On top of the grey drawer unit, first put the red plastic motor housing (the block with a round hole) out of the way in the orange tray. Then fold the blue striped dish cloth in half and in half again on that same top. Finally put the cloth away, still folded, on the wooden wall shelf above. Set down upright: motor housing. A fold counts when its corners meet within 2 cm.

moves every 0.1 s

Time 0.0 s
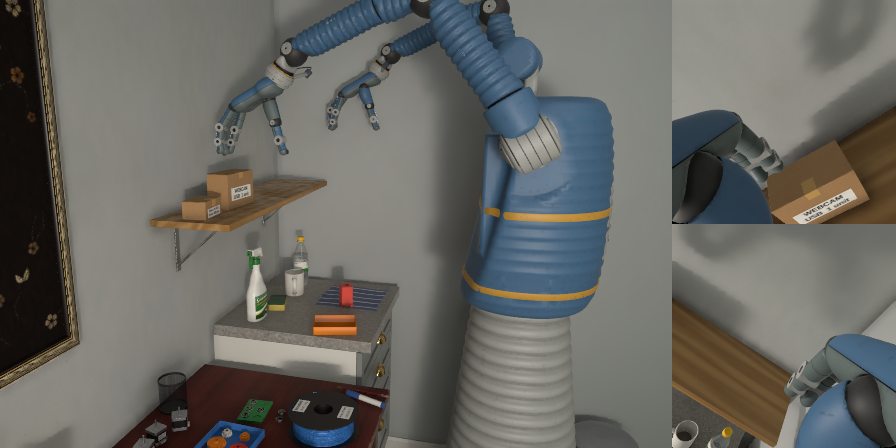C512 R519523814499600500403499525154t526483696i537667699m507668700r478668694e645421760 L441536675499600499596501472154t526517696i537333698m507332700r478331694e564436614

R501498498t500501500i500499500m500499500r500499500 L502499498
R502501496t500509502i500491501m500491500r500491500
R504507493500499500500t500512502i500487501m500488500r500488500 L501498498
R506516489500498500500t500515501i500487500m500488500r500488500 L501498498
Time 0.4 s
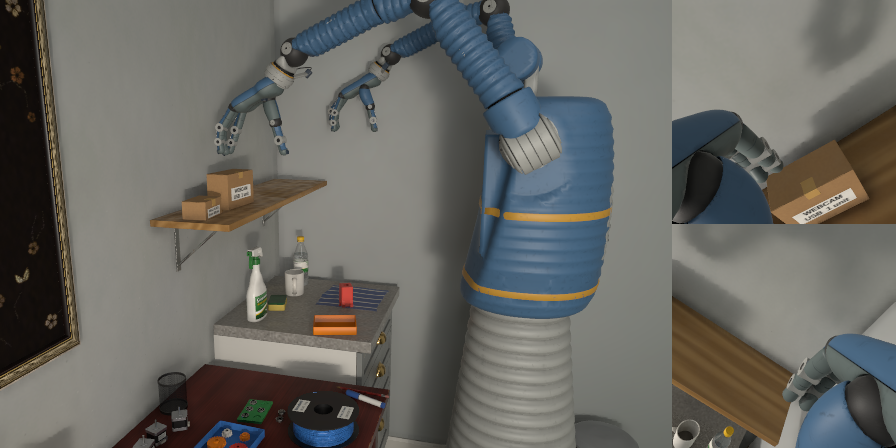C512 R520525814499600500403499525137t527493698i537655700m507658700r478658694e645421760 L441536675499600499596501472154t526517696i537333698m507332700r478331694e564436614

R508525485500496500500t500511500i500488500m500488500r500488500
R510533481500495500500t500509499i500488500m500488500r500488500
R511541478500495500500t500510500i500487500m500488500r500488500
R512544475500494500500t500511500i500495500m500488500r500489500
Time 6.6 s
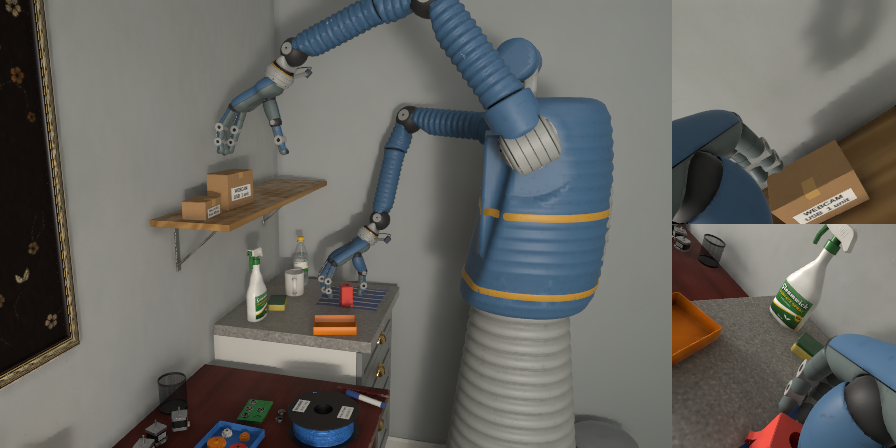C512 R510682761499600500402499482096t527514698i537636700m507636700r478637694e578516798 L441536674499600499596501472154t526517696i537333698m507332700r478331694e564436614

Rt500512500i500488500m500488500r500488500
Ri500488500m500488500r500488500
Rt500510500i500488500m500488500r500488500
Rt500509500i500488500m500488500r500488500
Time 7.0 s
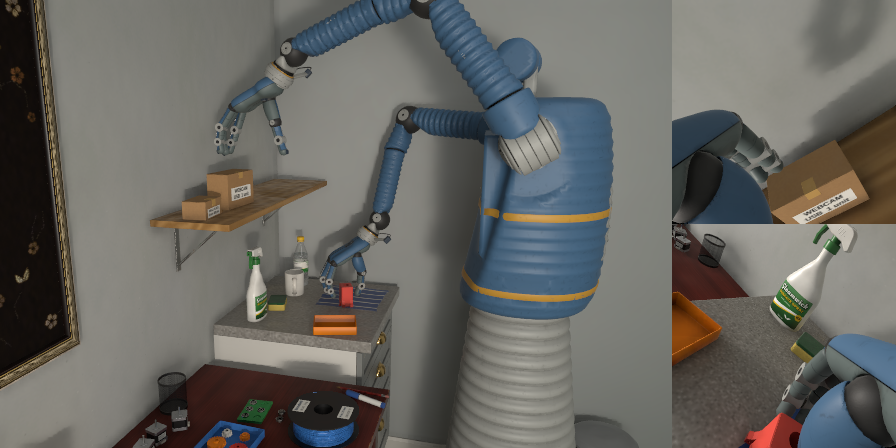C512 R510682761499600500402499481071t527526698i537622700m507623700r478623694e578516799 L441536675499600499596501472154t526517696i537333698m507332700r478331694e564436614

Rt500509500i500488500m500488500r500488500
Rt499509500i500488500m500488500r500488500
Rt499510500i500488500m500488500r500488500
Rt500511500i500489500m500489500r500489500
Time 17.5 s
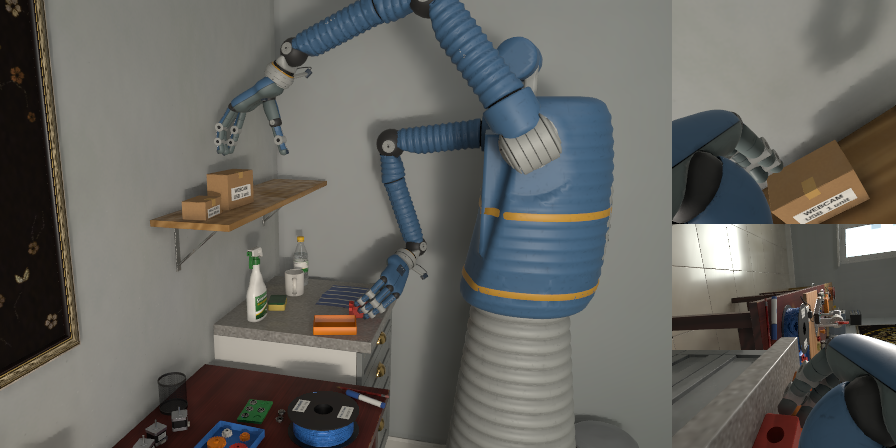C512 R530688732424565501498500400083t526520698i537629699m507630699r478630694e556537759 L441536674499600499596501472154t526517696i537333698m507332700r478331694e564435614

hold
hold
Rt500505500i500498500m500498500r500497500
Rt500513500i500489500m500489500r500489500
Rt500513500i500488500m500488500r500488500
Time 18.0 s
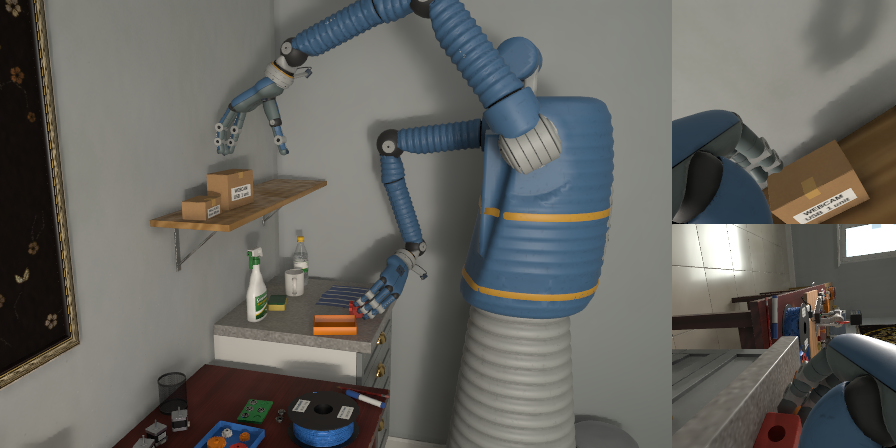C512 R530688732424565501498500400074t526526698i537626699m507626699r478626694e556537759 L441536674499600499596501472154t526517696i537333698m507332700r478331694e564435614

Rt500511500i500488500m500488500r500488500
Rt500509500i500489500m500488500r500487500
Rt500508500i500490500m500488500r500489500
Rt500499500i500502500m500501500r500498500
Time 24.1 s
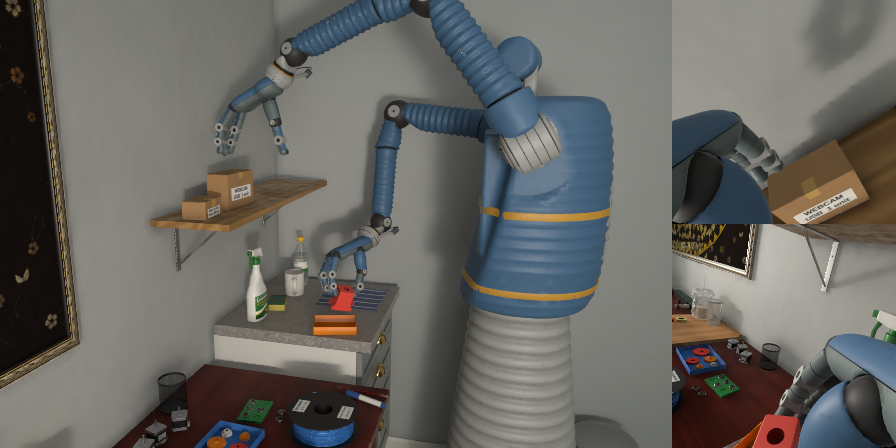C512 R508664710492590457408477469052t527536698i537614700m507614700r478609694e564511778 L441536674499600499596501472154t526517696i537333698m507332700r478331694e564435614

R489499487490510491500
R488499485490509491500
R488501483490510492500
R489502484491510492500
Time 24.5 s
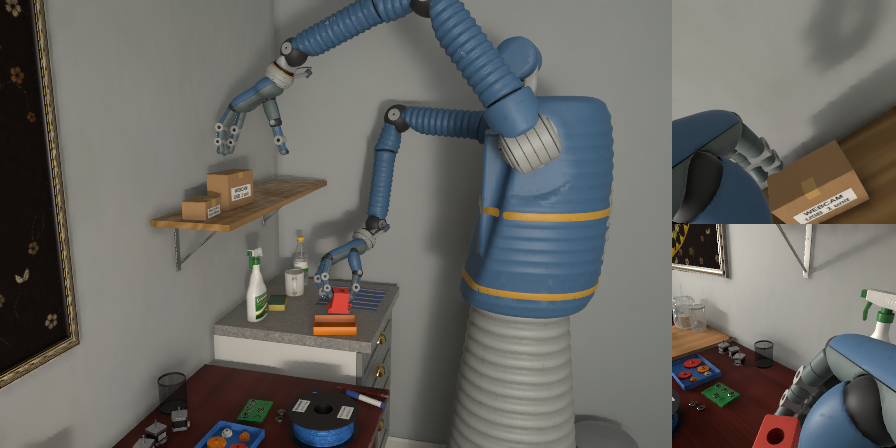C512 R505665706497585448403484481052t527536698i537614700m507614700r478609694e564515779 L441536674498600499596501472154t526517696i537333698m507332700r478331694e565435614

R490503485491510492500
R492504488491509492500
R495507492492508493500
R497510496494507495500
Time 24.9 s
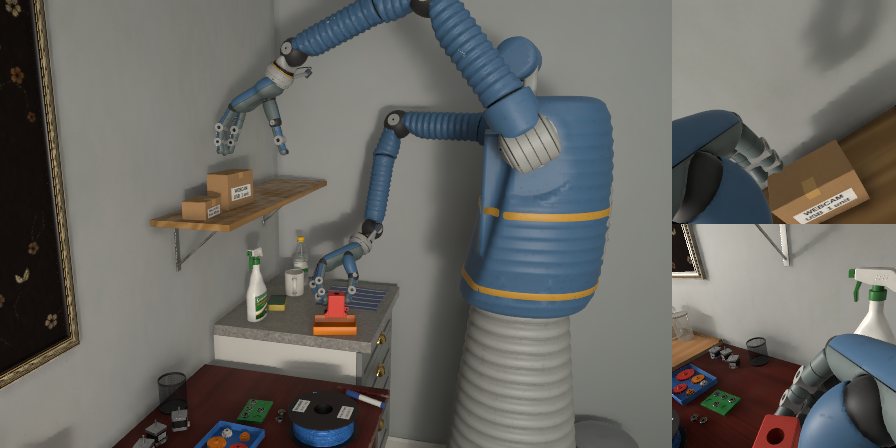C512 R501667700500578438400495494052t527536698i537614700m507614700r478609694e565521781 L441536674499600499596501472154t526517696i537333698m507332700r478331694e565435614

R500516499496504497500
R501520500
R502520500
R502515499
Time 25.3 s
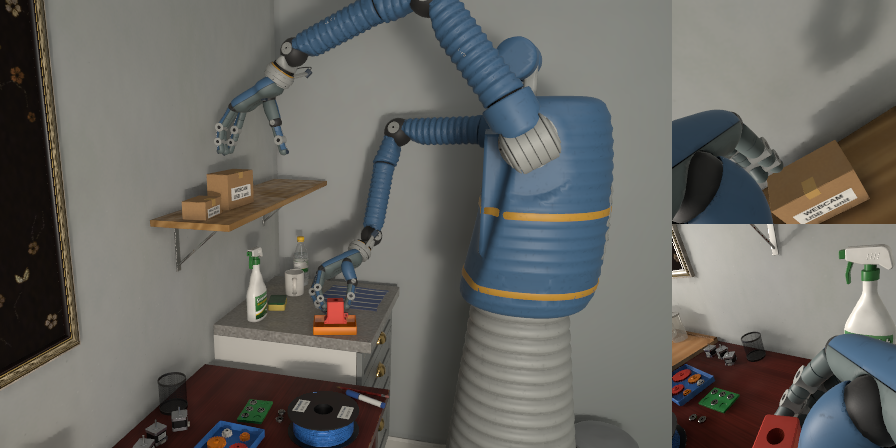C512 R501673700500576435400498497052t527536698i537614700m507614700r478609694e565528781 L441536674498600499596501472154t526517696i537333698m507332700r478331694e565435614

R502508499
R501503499
hold
R501499498501501500500
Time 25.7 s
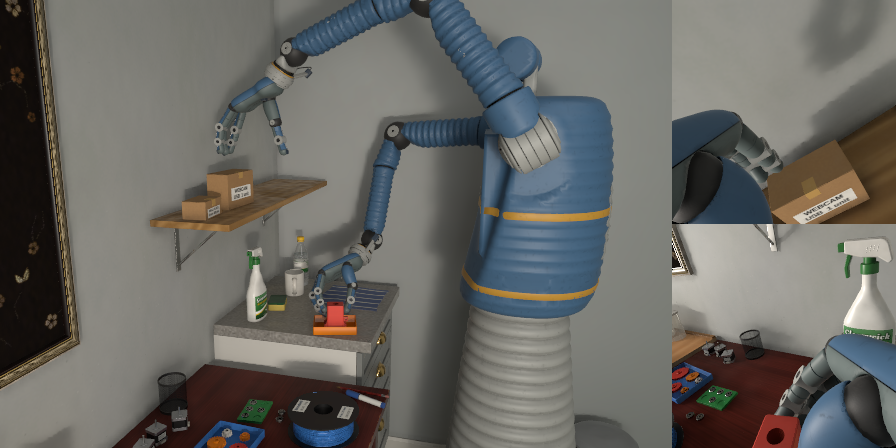C512 R501676700500576435400497497052t527536698i537614700m507614700r478609694e565531781 L441536674499600499596501472154t526517696i537333698m507332700r478331694e565435614

hold
hold
hold
hold
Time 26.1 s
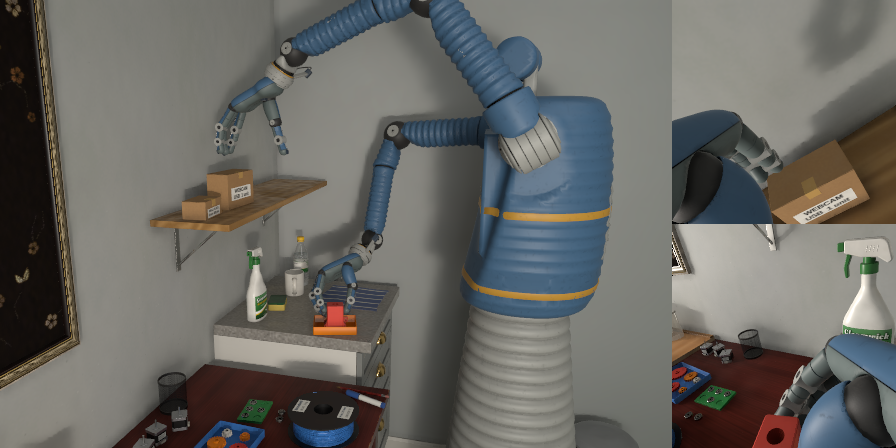C512 R500676700499576435400498498052t527536698i537614700m507614700r478609694e564531780 L441536674499600499596501472154t526517696i537333698m507332700r478331694e564435614

R502499499
R502500499
R502501499
R501502499
R501502499
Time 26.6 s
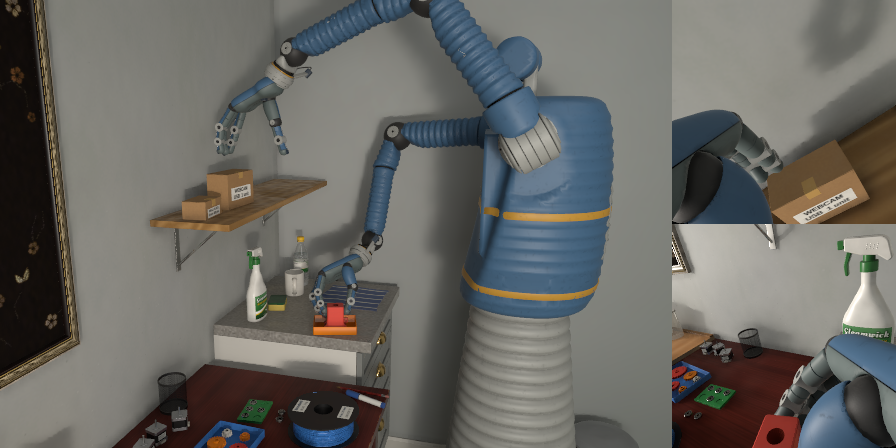C512 R501677700499576435400498498052t527536698i537614700m507614700r478609694e564531780 L441536674499600499596501472154t526517696i537333698m507332700r478331694e565435614

R501503498
R502502498
R502502498
R502502499
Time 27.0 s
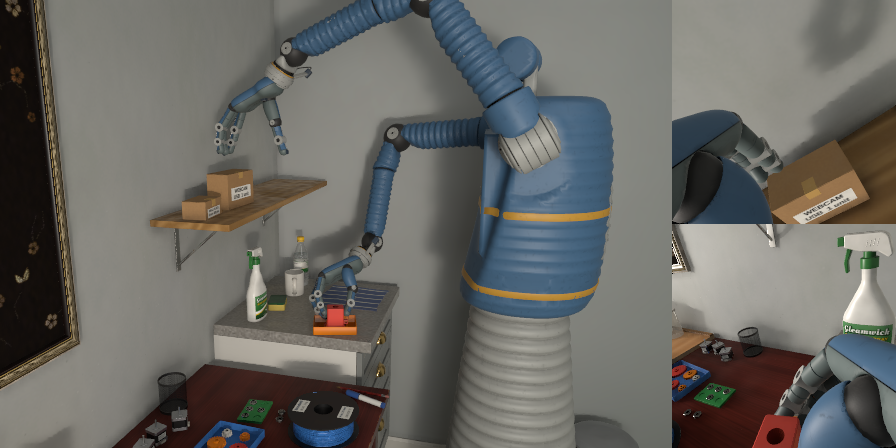C512 R501678700499576435400498498052t527536698i537614700m507614700r478609694e564533780 L441536674499600499596501472154t526517696i537333698m507332700r478331694e565435614

R502503499
R502503499
R502503499
R502502499
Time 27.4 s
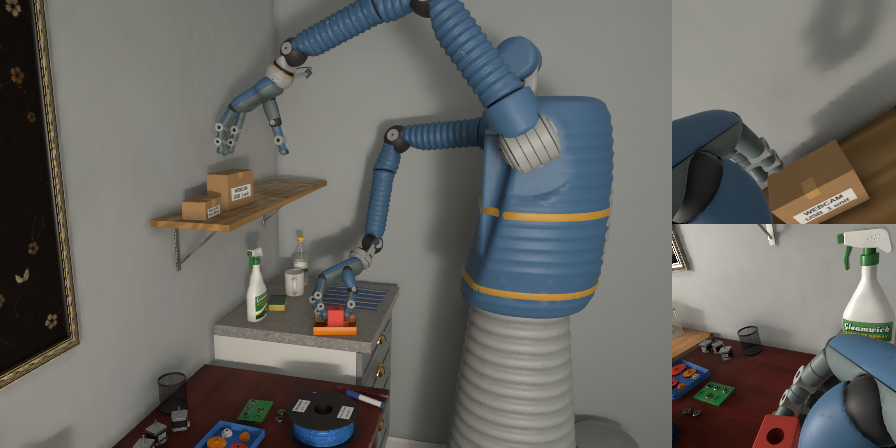C512 R501680700499576435400497498052t527536698i537614700m507614700r478609694e564534780 L441536674499600499596501472154t526517696i537333698m507332700r478331694e565435614

R501498499
hold
hold
hold
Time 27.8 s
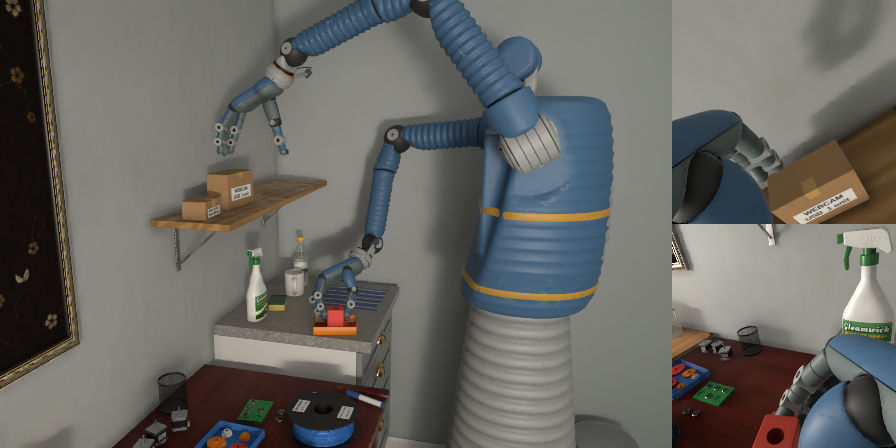C512 R501680700499576435400498498052t527536698i537614700m507614700r478609694e564534780 L441536674499600499596501472154t526517696i537333698m507332700r478331694e564435614

R502498499
hold
Rt500509499i499495499
R502498499500500499500t500504500i500498500m500498500
Rt500499500i500501500m500501500
Rt500498500i500502500m500502500r500502500
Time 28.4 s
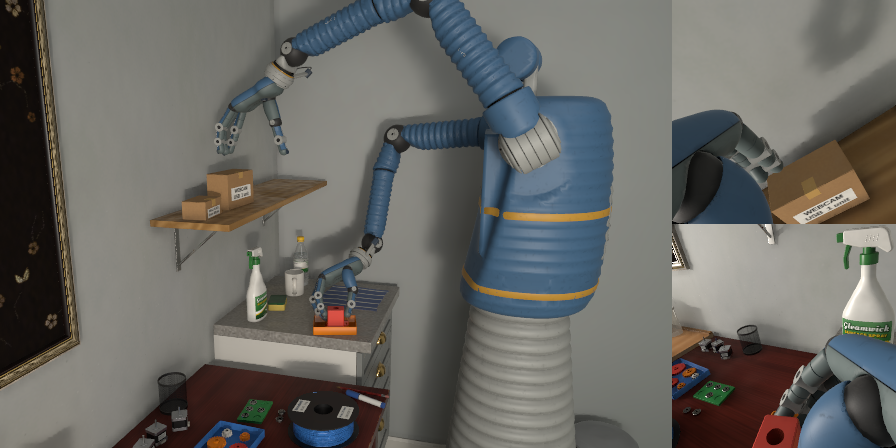C512 R501680700500576435400498498055t527534698i537615700m507615700r478609694e564534780 L441536674499600499596501472154t526517696i537333698m507332700r478331694e565435614

R501499498t500497500i500503500m500503500r500504500
Rt500496500i500504500m500504500r500505500
Rt500492500i500509500m500509500r500515500
hold
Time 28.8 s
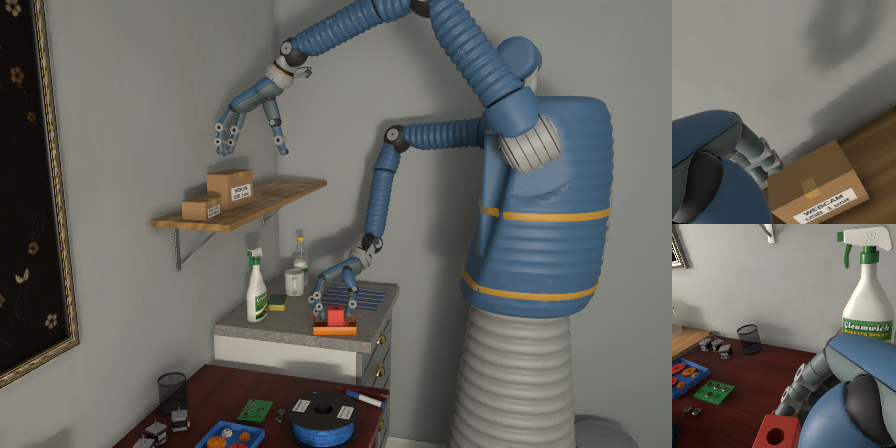C512 R501680700500576435400499498069t527528698i537622700m507622700r478621694e564534780 L441536674499600499596501472154t526517696i537333698m507332700r478331694e564435614

hold
Ri500501500m500501499
hold
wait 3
R500495501500500501500 L508499497t500494502i500506501m500507500r500507500
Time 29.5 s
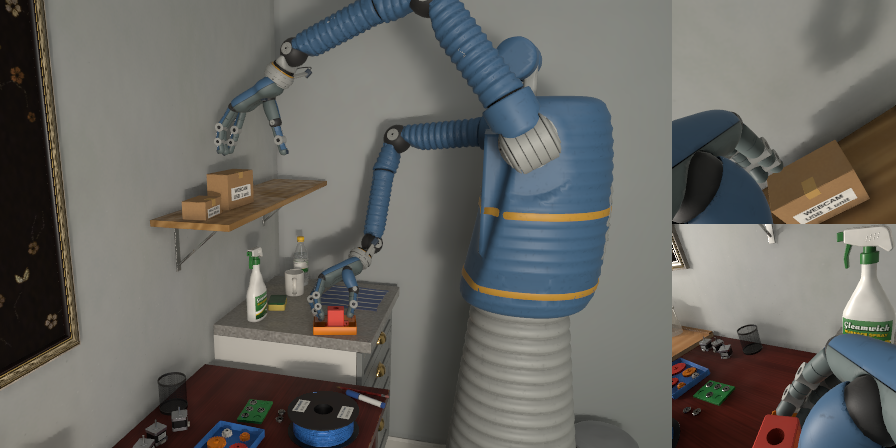C512 R501680700500576435400499498074t527525698i537625700m507625699r478626694e564534780 L441536674499600499596501472154t526517696i537333699m507333700r478332694e564435614

R500490503 L515499495t500489502i500512501m500512500r500512500
R500483505 L527499493500501500500t500489501i500513500m500512500r500512500
R501477506500500501500 L537499491t500488500i500511500m500512500r500512500
R502473509 L546500491t500490499i500512500m500512500r500512500
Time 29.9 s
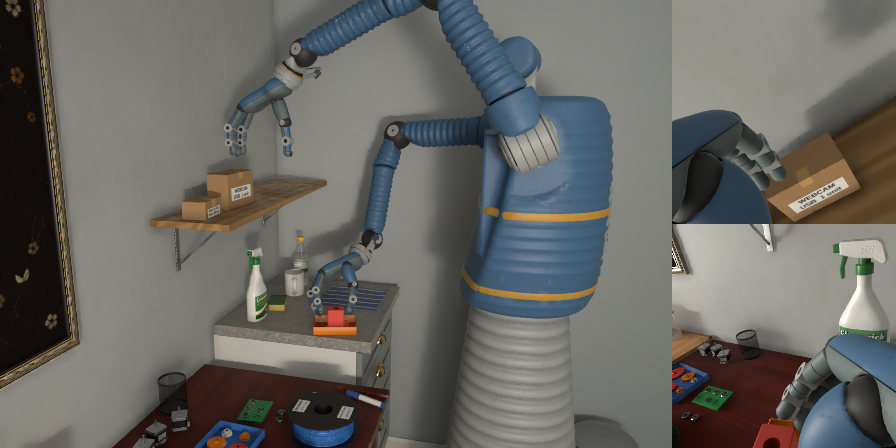C512 R500675702499576435400497498074t527525698i537625700m507625699r478626694e565530781 L449537672498600499596502472126t527501698i537350700m507349699r478349694e570431613

R502471511 L552502491500501499500t500489500i500513500m500512500r500512500
R503472513 L554505493500502499500t500488500i500512500m500512500r500512500
R502475515 L553506494t500488500i500512500m500512500r500512500
R502479517502500499500 L548507496t500489500i500513500m500512500r500512500
